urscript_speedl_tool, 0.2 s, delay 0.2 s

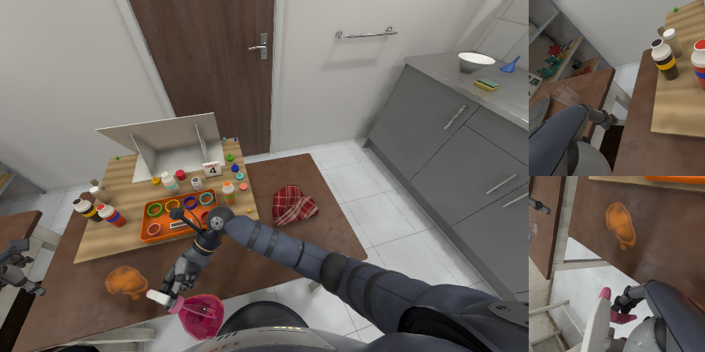R -233 539 63, -27 8 -96, -55 80 22, 55, tips 14 13 124, 24 78 125, 6 87 125, -10 43 56, -22 42 51. L -604 551 118, 0 100 0, 81 0 -59, 96, tips 15 12 123, 24 -104 125, 6 -106 125, -10 -40 66, -22 -39 59. Base. Camera 702, 0 77 64, 100 0 0

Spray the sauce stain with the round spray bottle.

speedl(in_tool([0.000, 0.000, 0.000, 0.00, 0.00, 0.00]), a=5) # right
rq_move(149) # right
set_thumb([0.000, 0.000, 0.000]) # right
set_index([0.000, 0.000, 0.000]) # right
set_middle([0.000, 0.000, 0.000]) # right
set_ring([0.000, 0.000, 0.000]) # right
set_little([0.000, 0.000, 0.000]) # right
speedl(in_tool([0.000, 0.000, 0.000, 0.00, 0.00, 0.00]), a=5) # left
rq_move(0) # left
set_thumb([0.000, 0.000, 0.000]) # left
set_index([0.000, 0.000, 0.000]) # left
set_middle([0.000, 0.000, 0.000]) # left
set_ring([0.000, 0.000, 0.000]) # left
set_little([0.000, 0.000, 0.000]) # left
set_base([0.000, 0.000, 0.00])
